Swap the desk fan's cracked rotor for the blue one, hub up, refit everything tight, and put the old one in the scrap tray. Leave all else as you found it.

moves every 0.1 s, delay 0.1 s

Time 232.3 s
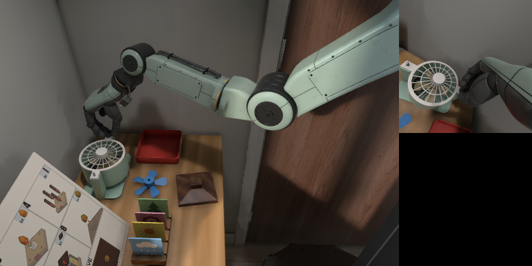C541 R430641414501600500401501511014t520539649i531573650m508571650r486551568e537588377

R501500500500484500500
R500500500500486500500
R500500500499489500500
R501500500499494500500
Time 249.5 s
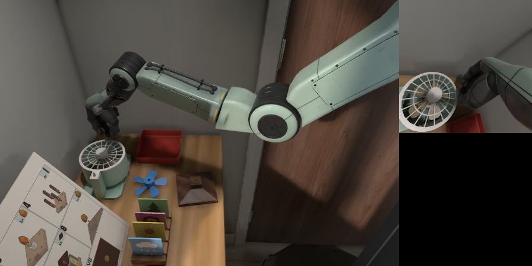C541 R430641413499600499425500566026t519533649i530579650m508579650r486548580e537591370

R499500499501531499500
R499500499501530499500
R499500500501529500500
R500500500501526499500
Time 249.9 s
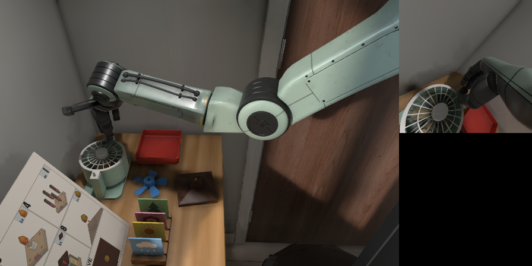C541 R429641413498600499463500593026t519533649i530579650m508579650r486548580e529586366

R500500500500521499500
R500500500499516499500t501500500
R500500500500509499500
hold
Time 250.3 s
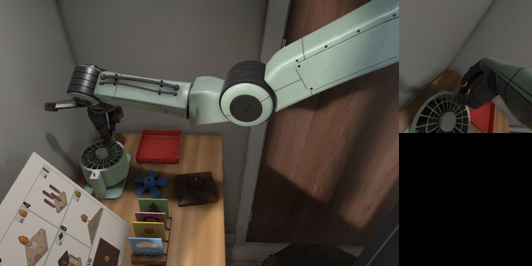C541 R429641413498600499491501600026t519534649i530579650m508579650r486548580e520576365

hold
R502500500t500502500i500497500m500498500
R503501501t500505500i500495500m500495500
Ri500494500m500495500
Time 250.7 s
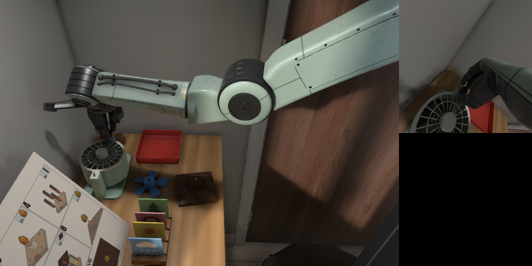C541 R429641413499600500492500600024t520535649i530578650m508578650r486548580e519575365

Rt500505500i500494500m500495500
Rt499500500i500494500m500495500
Rt500499500i500499500m500495500
Ri500500499m500494500
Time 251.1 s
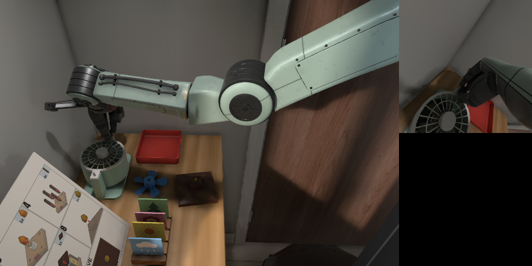C541 R429641414499600500492500600016t520537649i531573651m508571650r486548580e520576365

R500501500t500503499i500496499m500499499
Rt500508498i500494498m500499498r500501498
R500501499500495500500t500509498i499494499m500499498r500500496
R500501500500490500500t500506499i499496499
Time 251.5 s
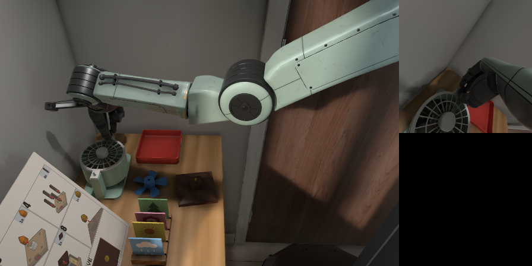C541 R429641414499600500491500600014t520537649i531571650m508570650r486549578e520576365

R500500500500487500500i499495499r500500497
R500500500500485500500t500506499r500500497
R500501500500482500500t500507498m500497499r500500497
R500501500499480500500i499494498r500501497
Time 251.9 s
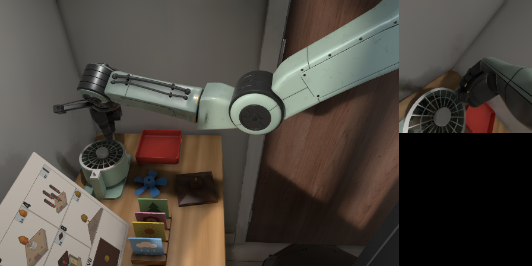C541 R429641414499600499470500595014t519537649i531572651m508570649r486548574e525582365

R501500500499478500500t501507498r500501497
R501500500500477500500
R501500500500476500500r500501498
R501500500500475500500
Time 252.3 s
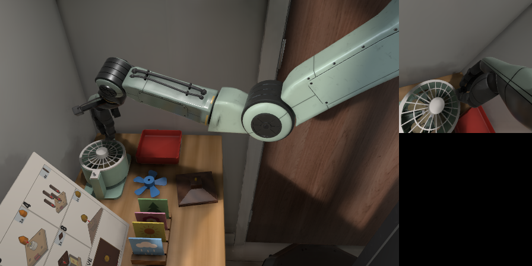C541 R430641414500600499440501580014t520538649i531572651m508570650r486549571e532588367

R501500500500474500500
R501500500499474500500
R501500500499475500500
R501500500500475500500
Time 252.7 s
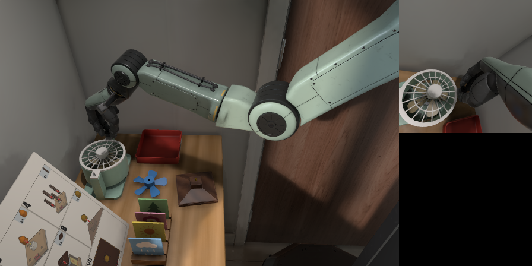C541 R430641414501600499414501551014t520538648i531572651m508570650r486550570e537590371

R500500500500476500500
R500500500499476500500
R501500500499477500500
R501500501500479500500
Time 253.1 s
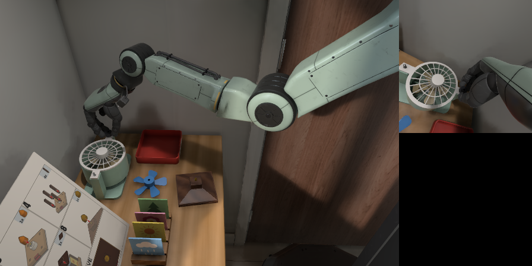C541 R430641415501600500401501516014t520538648i531572651m508570650r486550570e537589376

R501500501500482500500
R501500501499484500500
R501500501499486499500
R501500501500489499500
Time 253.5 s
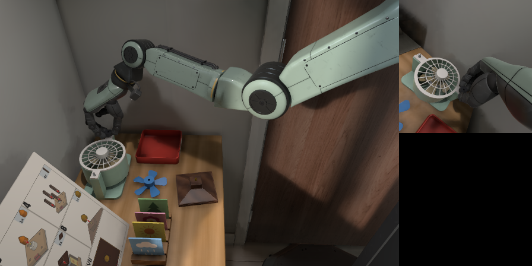C541 R430641415501600501401501488014t520538648i531572651m508570650r486550570e535585381

R501500500500494500500
hold
hold
Rt500505499i499495499m500498499
Rt500502500i500498500m500499500
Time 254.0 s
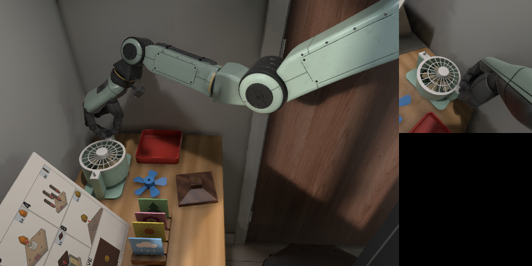C541 R430641415501600501402501481014t520538649i531573651m509570650r486550570e533582383

Rt500499500i500501500m500501500
hold
Rt500499500m500501500
Rt500499500i500501500m500501500
Rt500497500i500503500m500503500
Rt500495500i499507499m500508499r500499503
R500500500500499500500t500497500m500507500r500499506
Rt500499500i499503499m500504500r500499507
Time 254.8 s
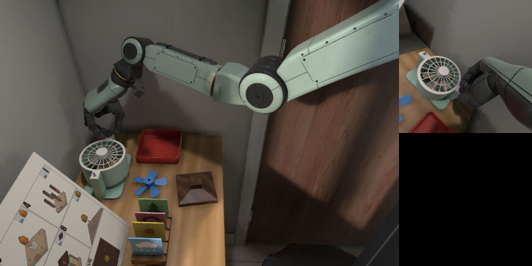C541 R430641415501600501402501481023t520534649i531577651m509575650r486550570e533582383

R499499500500500500500i500499500r500499506
R500500500
Rr500500502
Rt499501500
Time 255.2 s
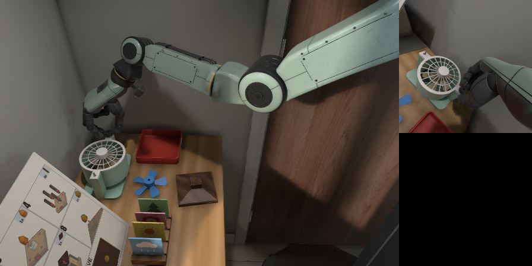C541 R430641415501600501402501480027t520533649i531579650m509579650r486548578e533582383

hold
R500499500500501500500r500500501
R500499500500507500500
R500500499500514500500
R500501499500520500500
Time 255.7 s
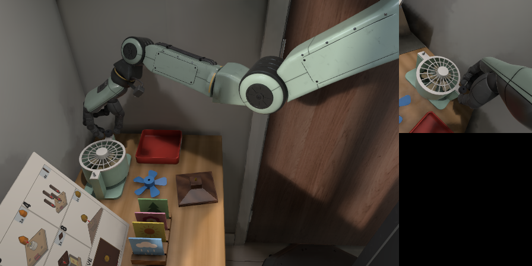C541 R430641415501600500401501485026t519534649i531579650m509579650r486549580e534583383

R500500499501524501500
R500499499501527501500
R500499499500529500500
R500500499500529500500
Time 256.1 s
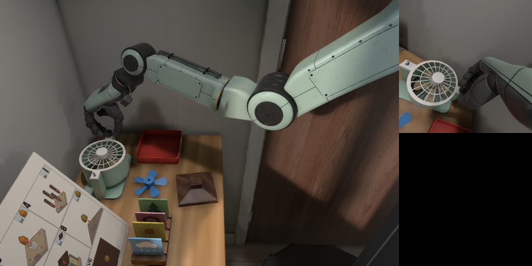C541 R430641415501600500402500520026t519534649i531579650m509579650r486549580e537589376

R500500499501529500500
R499499499501529500500
R499499499501530500500
R500500499501531500500
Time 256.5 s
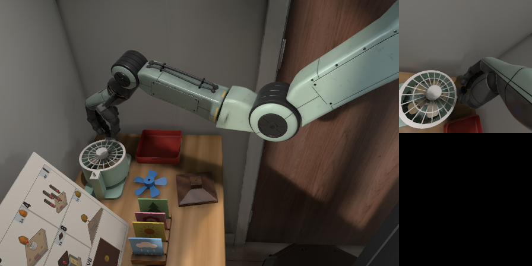C541 R430640414500600499421500561026t519534649i531579650m509579650r486549580e536591370

R499499499501531500500
R499499499501531500500
R499499499501529500500
R500500500501526499500
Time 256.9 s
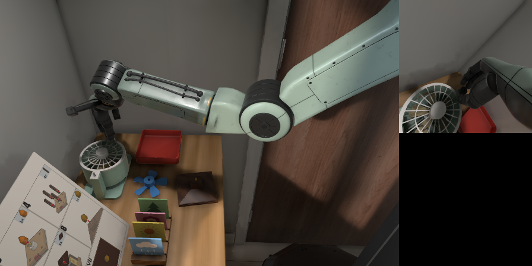C541 R429640413499600500458500591026t519534649i531579650m509579650r486549580e529586366

R500499500499522499500
R500499499499516500500
R500499499500508500500
hold
